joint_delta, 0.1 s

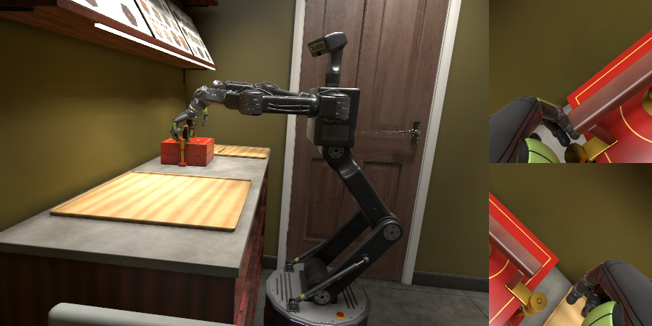R joints 102 36 -99 68 85 -58 25, 667 -217 1032, 0 0 -100, 98 19 0, 22, tips 15 21 124, 16 73 125, 6 43 74, -10 40 66, -21 39 59. L joints 91 14 -86 61 61 -69 51, 674 59 990, 0 0 -100, -100 1 0, 34, tips 15 -22 124, 24 -71 125, 7 -71 125, -10 -40 66, -21 -40 60. Torso joints 405. Base. Camera 289 1425 1196, 7 -97 -22, -100 -8 4

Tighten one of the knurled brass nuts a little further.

R500500500500500500500501t500500500i500500500m500500500r500500499l500500500 L504478491488471457587499t500500500i500500500m500500500r500500500l500500500 B500500500
